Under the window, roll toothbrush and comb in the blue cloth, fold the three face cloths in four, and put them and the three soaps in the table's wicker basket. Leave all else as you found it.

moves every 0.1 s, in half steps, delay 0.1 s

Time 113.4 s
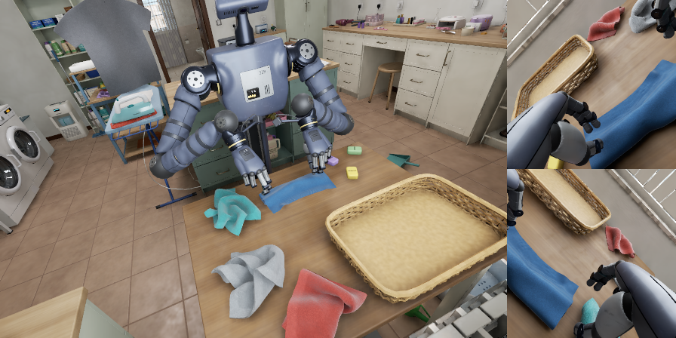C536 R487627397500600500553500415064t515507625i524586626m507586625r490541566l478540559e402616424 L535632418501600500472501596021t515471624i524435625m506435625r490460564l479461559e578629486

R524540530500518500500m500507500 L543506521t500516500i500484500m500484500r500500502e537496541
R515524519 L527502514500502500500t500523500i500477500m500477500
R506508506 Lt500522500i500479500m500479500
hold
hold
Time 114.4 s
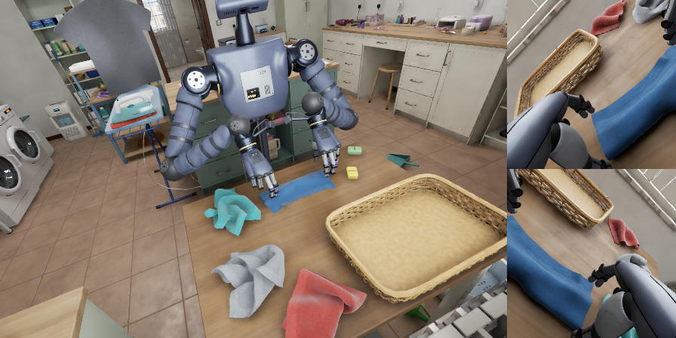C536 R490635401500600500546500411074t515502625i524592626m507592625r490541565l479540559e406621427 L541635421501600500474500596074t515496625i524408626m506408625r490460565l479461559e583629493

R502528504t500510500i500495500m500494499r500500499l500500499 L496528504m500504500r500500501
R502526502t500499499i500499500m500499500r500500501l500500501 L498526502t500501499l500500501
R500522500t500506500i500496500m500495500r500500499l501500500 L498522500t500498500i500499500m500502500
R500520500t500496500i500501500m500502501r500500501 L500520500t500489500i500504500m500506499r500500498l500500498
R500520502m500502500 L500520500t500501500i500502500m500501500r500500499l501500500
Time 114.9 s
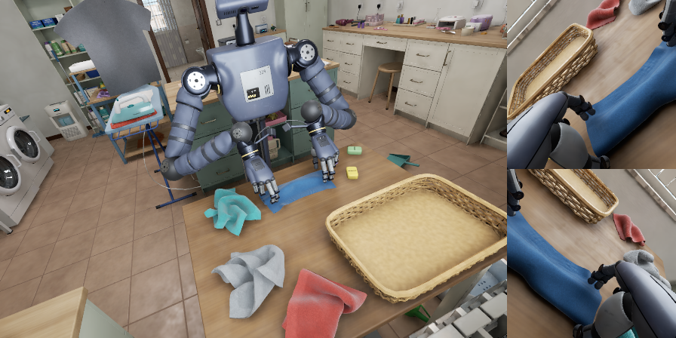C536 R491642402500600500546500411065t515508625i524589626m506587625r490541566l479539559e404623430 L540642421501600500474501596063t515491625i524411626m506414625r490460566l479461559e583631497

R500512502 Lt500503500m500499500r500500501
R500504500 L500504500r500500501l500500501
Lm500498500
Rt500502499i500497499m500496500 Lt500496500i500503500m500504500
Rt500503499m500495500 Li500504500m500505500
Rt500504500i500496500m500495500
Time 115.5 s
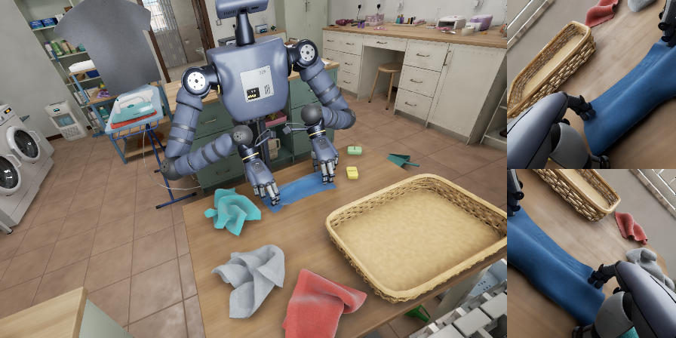C536 R491644402500600500546500411067t515506624i524588625m506588625r490541566l479539559e403623431 L540644421500600500474501596062t515492625i524415626m506415625r490460566l479461560e583631498

Rt500504500i500497500m500498500 Lt500497500i500501500m500501500
Rt500512500i500493501m500495500r500500498l500500499 Lt500489499i500505499m500505499r500500498l500500498
Rt500503500i500498500m500498500r500499500l500499500 Lt500498500i500501500m500502500r500499500l501500500
Rt500499500m500499500 Lt500492499i500505499m500506499r500500498l500500499
Rt500495500i500502500m500502500r500500501l500500501 Lt501491499i499507500m500507500r500500497l501500497
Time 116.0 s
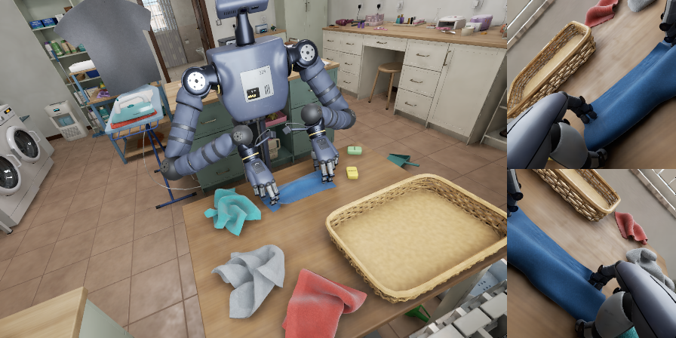C536 R491644402500600500546500411053t515514624i524582626m506582625r490540566l479539559e403623431 L540644421501600500474501596049t515484624i524419625m506420625r490460565l479461559e583631498

Rt500503500i500496500m500496500 Lt501489498m500507499l501500497
Ri500498500m500498500 Lt501483496i499511499m500510498r500500497
Rt501514499i500494500m500494500r500500498l500500498 Lt500489498m500508499r500500497l500500498
Rt500501500i500499500m500499500r501500500l501500500 Lt500496500i500505499m500505500l500500498
Rt500509499i500493499m500494499r500500499l500500499 Lt500503502r500500497l500500498
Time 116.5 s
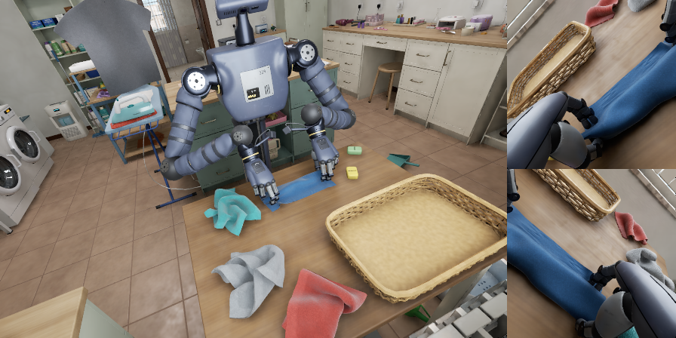C536 R491644402500600500546500411045t516520624i524579626m506579625r490540565l478539559e403623431 L540644421501600500474500596019t516466621i523432624m506433623r490460561l479461555e583631498

Rt501515497i499489498m500490498r500500497l501500497 Lt499504502i501500501m500500501l500499498
Rt501517496l501500497 Lt499504501
Rt502522494i499487498m499488497r500500497 Lt500504501m500499501r500499501l500500501
Rt501513496m499491498r500500497l500500498 Lt500505501i500498500m500497501r500500503l501502503
Rt500504500i500495500m500495500l500500498 L500500498t500506501i500497500m500496501r500501504l500501505
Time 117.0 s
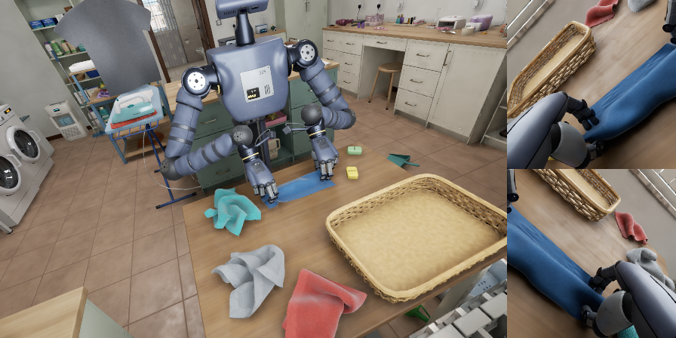C536 R491644402500600500546500411010t517540619i523565623m506566622r490540562l479539556e403623431 L540644421501600500474501596024t515472624i524432625m506433625r491460559l479460554e583631498

Rt499495503m500499502r500500497l500500498 Lm500496501r500500506
Rt498493504i501501501r500501497l500501498 Lr499499504l500500503
Ri500500501l500501498 Lt500496500i500503500m500503500r499499503l500500502
Rt499496502i500500501m500500501 Lm500504500
R500500502t500500501i500498500m500498500r499501500l500501500 Lt500495500i500507500m500505500r500500501
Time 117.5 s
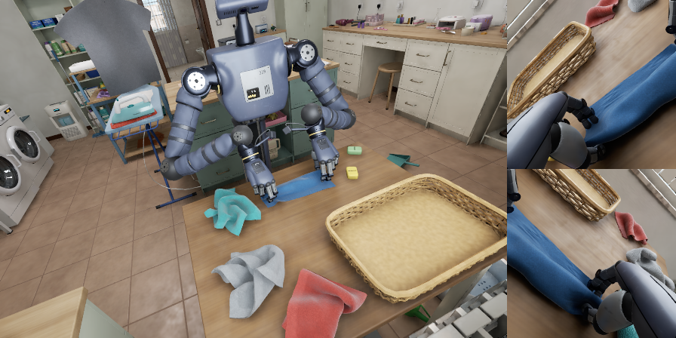C536 R491644402500600500546500411011t516537622i523563624m506563624r490541558l479540553e403623431 L540644421501600500474501596029t515475624i524431625m506432625r490460566l479461559e583631498

Rt501510497i500494499m500494499 Lt500496500i500504500m500505500
Rt502520492i499489497m500489496 Lt500496500i500504500m500505500
Rt502521491i499488497m500489496r500501499l500501499 Lt500496500i500504500m500504500
Rr500501498 Lt500496500i500504500m500504500
Ri498490497m500492497 L502502500t500496500i500504500m500504500
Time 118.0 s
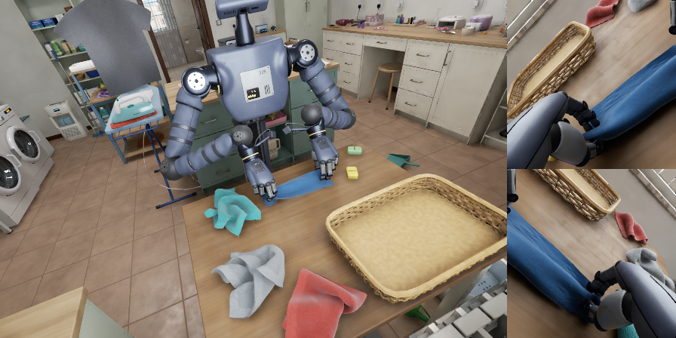C536 R491644402500600500546500411000t516544620i523558624m506557623r490542558l478541552e403623431 L540644421501600500474501596016t515469624i524438625m506439625r490460566l478461559e583631498

Rt502516493i498490496m499491496r500501499l500500499 Lt500496500i500504500m500504500
Ri498489496m499490496r500501499 Lt499495500i500504500m500504500
Rt502517493 Lt499495500i500505500m500505500
Rt502517492i498488496 L500502500t500494500i500505500m500505500
Rm500490496 Lt500493499i500505500m500505500
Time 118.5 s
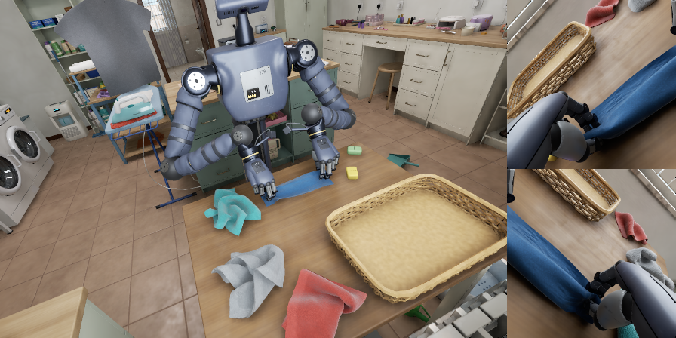C536 R491643402500600500546500411000t517545621i524558625m505556623r490543556l478542551e403623431 L540643421500600499474501596006t515465625i524443626m507445625r490460566l478461559e583631498

Rt502518491 Lt500492499i500506500m500505500
Ri497487495 Lt500494499i500507499m500506499
R498502498m500490495 Lt500495499i499508498m499502499
Rt502519491 Lt501483495i498508497m499507497r500500499l501499499
Ri498487495 Lt502472490i496512495m498512494r500500497l501499498
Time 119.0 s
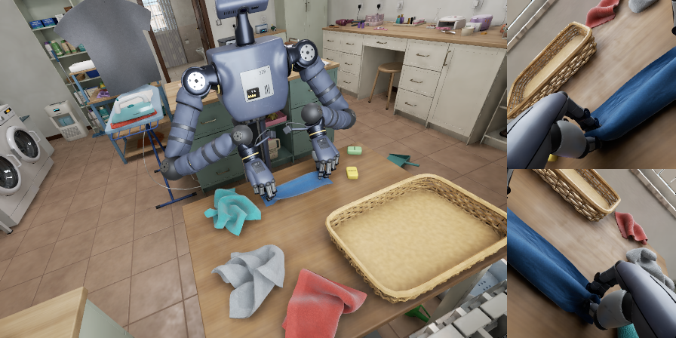C536 R490644402500600500546500411000t516545621i523557625m506555624r490543556l478542551e403623431 L540643421501600499474501596004t515466626i525448626m507447626r490460566l478461559e583631498

R500502500 Lt504463484i495516493m498516491l501500497
Rm499489495 Lr500500497l501500497
L500504500t504465484r500500497
Lt504464484m497516491r500500497l500500498
Ri498486495 Lr500500497l500500498
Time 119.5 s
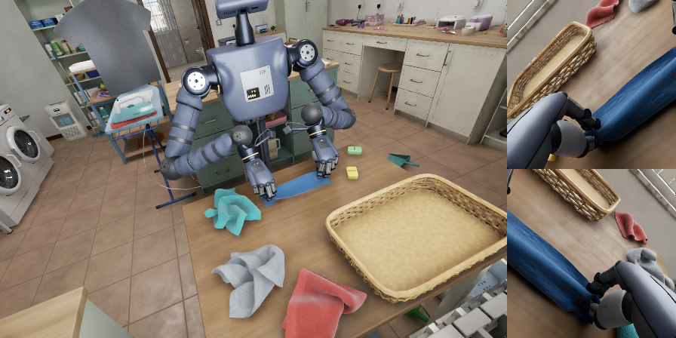C536 R490644402500600500546500411000t516545621i523557625m506555624r490543556l478542551e403623431 L540643421501600499474501596000t515464626i528450625m508447626r490460562l479461556e583631498

Lr500500497l500500498
Rt502520491 Ll500499498
Lr500499497l500499498
hold
Rm500489494 Ll500499498
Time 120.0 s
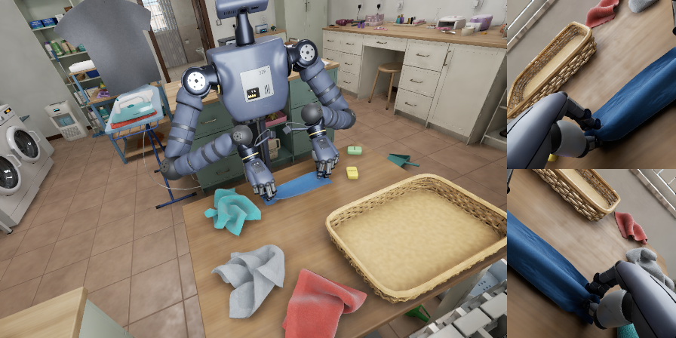C536 R490643402500600500546500411000t517545622i524557625m506554624r490543556l478542551e403623431 L540643421501600499474501596000t515464626i527450625m507447626r490459558l478460552e583631498

Rt501521490 Lm498517491r500499499
Ll500499499
R500500498i496486494 L500502500r500498499
R500494498 L500496500
R500488500 L500490500r499499499
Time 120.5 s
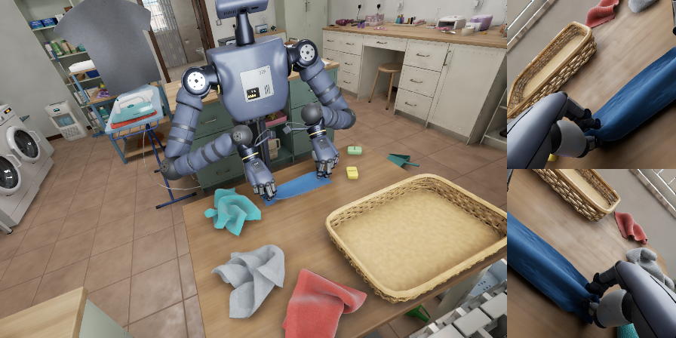C536 R490643402500600500546500411000t517545622i524557625m507555624r490543556l478542551e403623431 L540643421501600500474501596000t515464626i527450625m505448626r490458556l478458551e583631498

R498484500 L502484500
R500482498 L502480500
R500478496 L502478498
R500476494 L502478494
R503476492 L502476494
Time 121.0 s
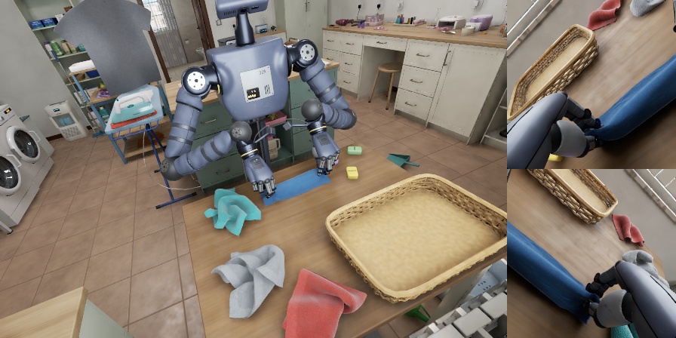C536 R490639401500600500546500411000t517545622i523557626m507554624r490543556l478542551e405622428 L541638420500600499474501596000t516464626i528450626m505448626r490457556l478458551e583630495

R502482494 L502480496
R500490498i498485494
hold
hold
Rt501521490
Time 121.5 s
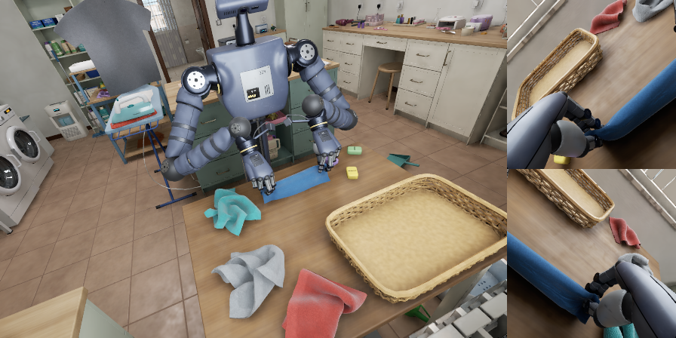C536 R491635400500600500546500411000t518545622i525557626m507555624r490543556l478542551e406621427 L541635420500600500474501596000t516464626i528450626m505448626r490457556l478458551e583629493

hold
R500498498 L502498498
R507484492496500498500 L509484493498502500500
R515468485492500497500 L515468485494502500500
R519460481492498497500 L519460481490502497500
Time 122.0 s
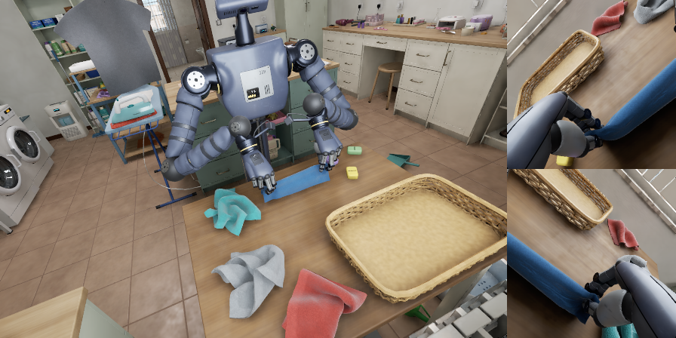C536 R492632399501600497546497411000t518545622i525557626m507555624r490543556l478542551e408621425 L543632418501600498474502597000t516464626i528450626m505448626r490457556l478458551e584628491

R521462479492498495500 L521460479490502497500t503464484
R528466476492498495500 L528464476490502497500
R538470472492500495500 L538470472490502497500
R544472471490500495500 L546474471492500497500
R546472469490500495500 L548474469492500497500
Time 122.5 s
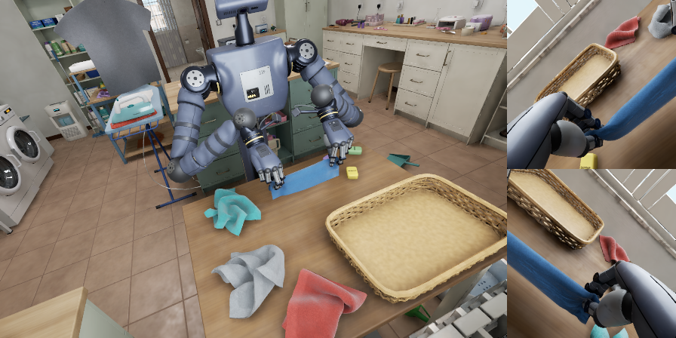C536 R501623392505599490546489412000t518545622i525557626m507555624r490543556l478542551e417619419 L551623411503599489476511596000t516464626i528450626m505448626r490457556l478458551e588624489

R546472469492500495500 L546472469490500497500e526478500
R544474469492500495500 L544474471490500497500
R550482465490500495500 L550480465490500497500
R557490460490500495500 L557488460490500499500
R559494456490500493500e539486484 L561494458490500499500
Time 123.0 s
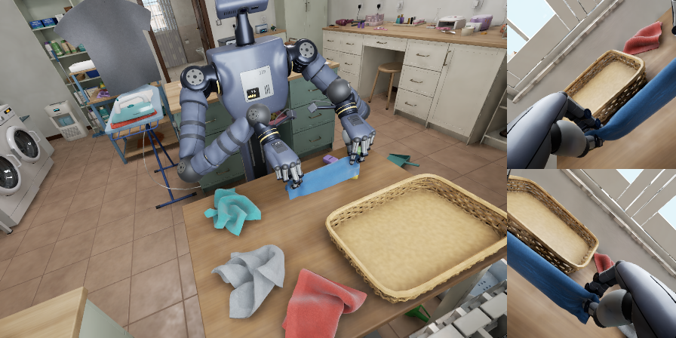C536 R514618382508598483546481413000t518545622i525557626m507555624r490543556l478542551e429616415 L565617401505598481476520595000t516464626i528450626m505448626r490457556l478458551e594619490

R559494456490500493500 L561494458490500497500
R559494458492500495500 L561494458490500497500
R559494458492500495500 L561494458490500497500
R561494456490500493500 L561494458490500497500
R559496456490500493500 L559494458490500497500
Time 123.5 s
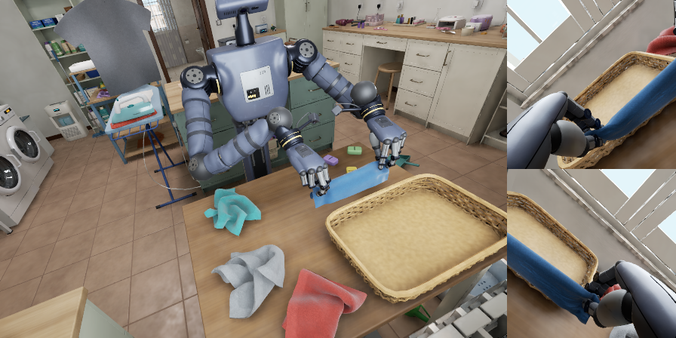C536 R531616370513596475545472415000t518545622i525557626m507555624r490543556l478542551e441612412 L581616389507596473477528593000t516464626i528450626m505448626r490457556l478458551e598616490

R551502455490500495500 L553500455490500497500
R545508453492500495500 L545508453490500497500
R541512451492500495500 L541512453490500497500
R539512450492500495500 L541512453492500497500
R539512450492500495500 L541512451492500497500
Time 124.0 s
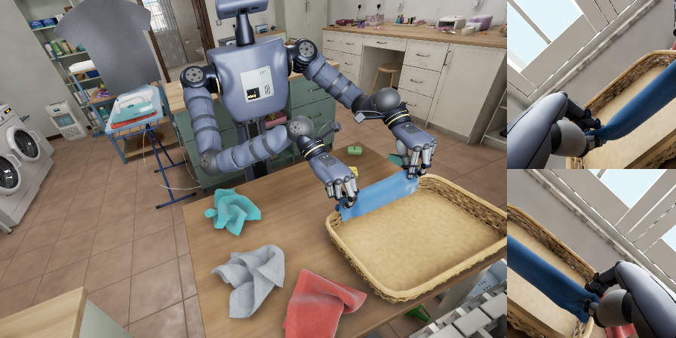C536 R544618357516594469544465417000t518545622i525557626m507555624r490543556l478542551e451609411 L594617376509594466477535591000t516464626i528450626m505448626r490457556l478458551e598614487

R539512452492500495500e528484498 L539512452492500497500
R531522456492500495500e522488499 L531520458492500497500
R521530459494500496500 L523530461494500498500
R516536465494500496500 L516536463494500500500
R514534467 L516532467494500500500
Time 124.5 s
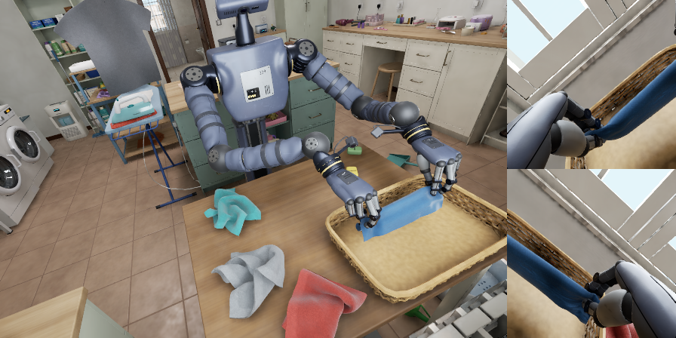C536 R552624345519591464543459419000t518545622i525557626m507555624r490543556l478542551e458607411 L602624364510591461478541589000t516464626i528450626m505448626r490457556l478458551e595614482

R509524479 L511520479
R503508492
R498500500
hold
R498500500498500500500
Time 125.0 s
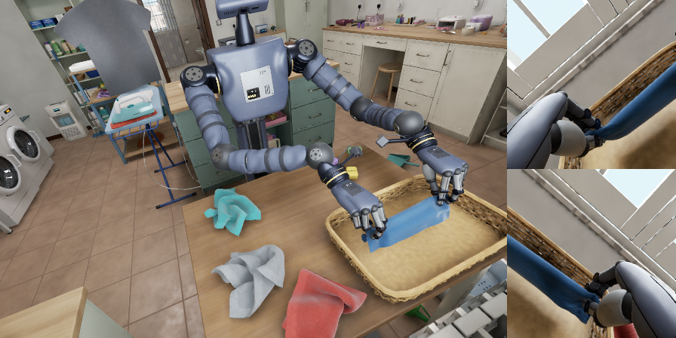C536 R553627342519591463543458420000t518545622i525557626m507555624r490543556l478542551e460606412 L604626362510591459478542588000t516464626i528450626m505448626r490457556l478458551e594614480

hold
hold
hold
R500506500510500505500 L498506500508500503500
R500512500517500509500 L498514500518500503500
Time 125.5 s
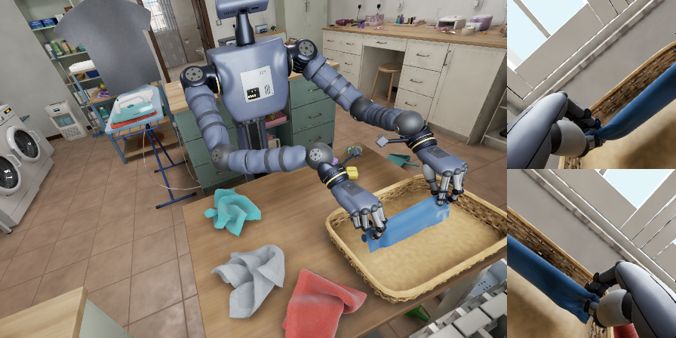C536 R553628342518592465543460419000t518545622i525557626m507555624r490543556l478542551e460606412 L604627362510592461478540589000t516464626i528450626m505448626r490457556l478458551e594613480

R500514500521500509500 L500516500524500506500
R502516500519500509500 L500516498522500505500
R505524492515500509500 L503524490518500505500
R505530482510500507500e522472495 L505530484512500503500
R507526478e516474493 L509524479504500500500
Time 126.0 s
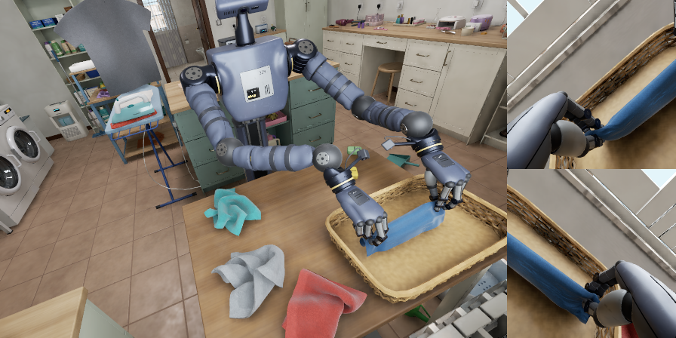C536 R554634341510597479546477414000t518545622i525557626m507555624r490543556l478542551e467600411 L604633360506597477476523594000t516464626i528450626m505448626r490457556l478458551e592609472

R508516476498500498500e512480495 L507518478498500498500
R507512480496500496500e510488499 L509512481496500498500
R507510480494500498500e512486501 L507510480494500500500
R507510478492500495500e510484497 L507512478492500497500
R508510476490500495500e510484499 L510512477488500497500
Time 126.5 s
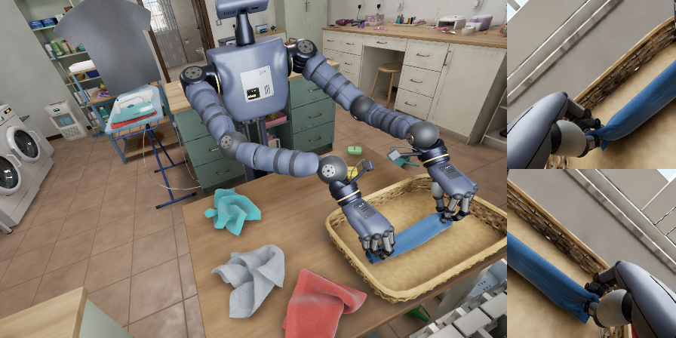C536 R556638335512596476545473415000t518545622i525557626m507555624r490543556l478542551e470595410 L607637354507596474477527593000t516464626i528450626m505448626r490457556l478458551e589608469

R508512476490500495500e514486501 L510510477488500497500
R510510477490500493500e518484503 L510510477488500497500
R510508475488500493500e524486506 L510508477488500497500
R508508474488500493500e529488510 L512506477488500497500
R510506475488500495500e541484519 L510506475488500497500
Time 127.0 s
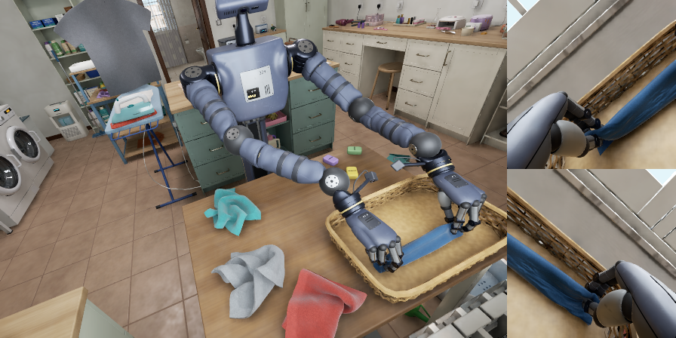C536 R558640328517593467544463418000t518545622i525557626m507555624r490543556l478542551e476591412 L609640347509593464478537590000t516464626i528450626m505448626r490457556l478458551e587607465

R508506476490500495500 L510508477488500497500
hold
R500502496 L502502496
hold
hold
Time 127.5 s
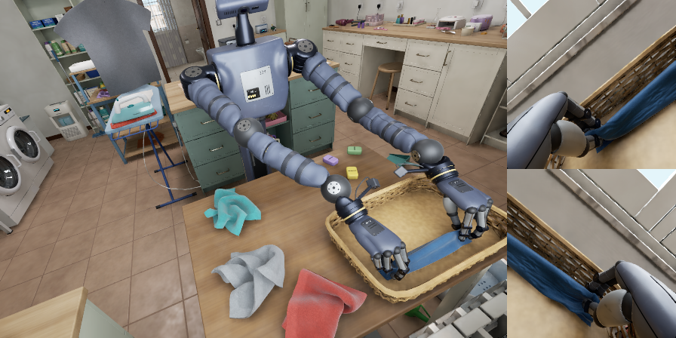C536 R560641325520591463543458420000t518545622i525557626m507555624r490543556l478542551e482589415 L611640344510591459478542588000t516463626i528450626m505448626r490457556l478458551e585606463

hold
hold
Rt500519491i496486495m498489495 L502500500t503467486i492513495m500514492r500500501l500500501
R498498498t499509496i497492497m499495497r500499502l501499503 Lt501477492i494507497m500509495r500501502
R496498498t498490501i498504499m500507500r500498506l501497505 L502498500t500498497i498496499m502494498r500502505l501502505
R496498498t497490502i499502500m501506501r500498509l501498507 L504498502t500498499i500498499m502497499r500502508l501502507
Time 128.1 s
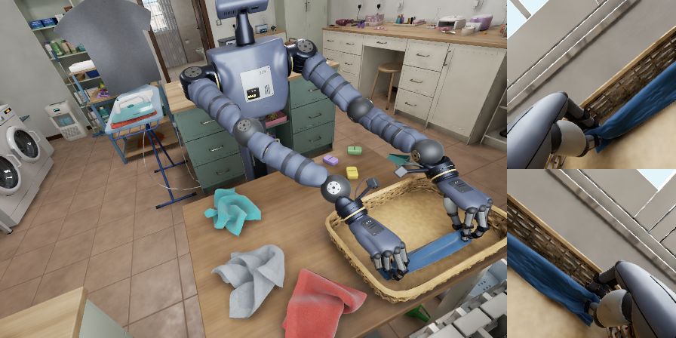C536 R560641325519591463543458420000t517544622i524558625m506555624r490542559l478540553e482589415 L611640344510591459478542588002t515463626i524446627m505447626r490458558l478459552e585606463

R496498498t497480502i499511500m500515501 L504496502t500507498i500488499m502489499
R500494500t498489501i500506500m500506501r500499504l500500503 L502494502t500504499i499494499m501495500l500501504
R498484504t499482500i500511499m500510500l500500502e471498480 L500482504t500513499i499487499m500488500r500500502l500500502
R497474508t499489500i500502500m500501500e456492471 L495472508t500505500i499497500m500497500r500500502
R495468510t500489500i500508500m500508500 L495466510t500510500i500491500m499490500l501500501
